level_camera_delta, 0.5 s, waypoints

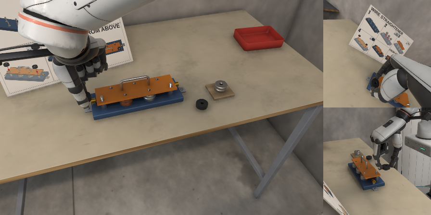R -198 401 436, 1 100 1, -28 -1 96, 17, tips 20 40 177, 22 92 178, 9 64 89, -15 61 79, -31 59 72. Camera 507, 0 72 70, 100 0 0

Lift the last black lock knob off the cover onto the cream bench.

R467539457500500500485t500510498i501490497m500499500r500500500l501499501
